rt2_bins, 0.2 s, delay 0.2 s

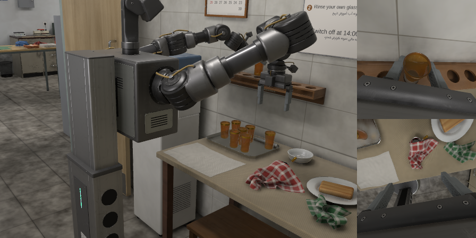R 479 -326 337, 0 0 -100, 0 -100 0, 110. L 868 44 421, 83 -18 -52, -22 -98 0, 53. Base. Camera -636 -1086 689, 61 73 -31, 77 -64 2

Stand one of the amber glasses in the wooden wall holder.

0 128 128 128 128 128 128 0 128 128 124 128 128 128 139 128 128 128
